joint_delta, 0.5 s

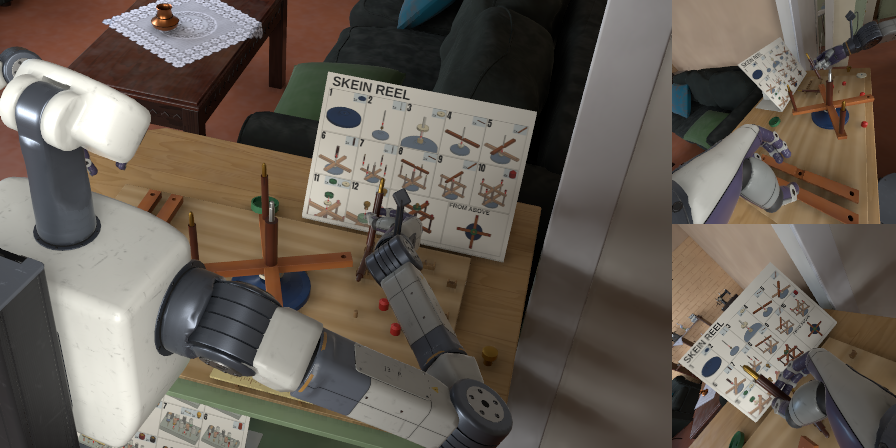R joints 30 60 -42 114 24 -36 135, 610 -219 876, 52 80 -31, 76 -59 -26, 9, tips 16 34 124, 23 58 125, 6 57 125, -11 43 56, -22 42 51. L joints 99 78 -97 115 114 -55 -2, 457 251 931, -22 -27 -94, -78 62 0, 35, tips 15 -22 124, 24 -72 125, 6 -72 126, -10 -40 66, -21 -39 60. Torso joints 592. Base. Camera -631 -614 1928, 72 28 -64, 40 -92 6

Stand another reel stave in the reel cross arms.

R230284692573049496630491t501515494i499493498m499492496r500500500l501500500 L500500500500500500499501t500500500i500500500m500500500r500500499l500500500 B500500500
